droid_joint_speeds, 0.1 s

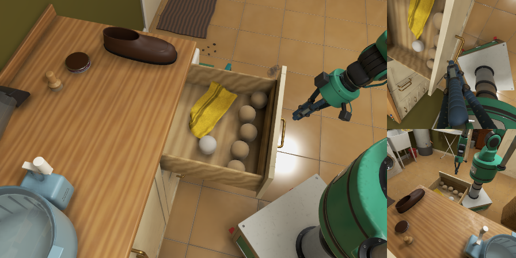R joints 19 -15 64 120 81 26 -114, 390 9 197, 24 37 -90, 31 -90 -29, 2. Torso joints 173. Camera 105 608 1062, 42 -28 -86, -52 -85 2

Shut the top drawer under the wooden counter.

[0.04, -0.07, 0.74, -0.53, 0.35, 0.12, -0.43, 1.00, 0.000]
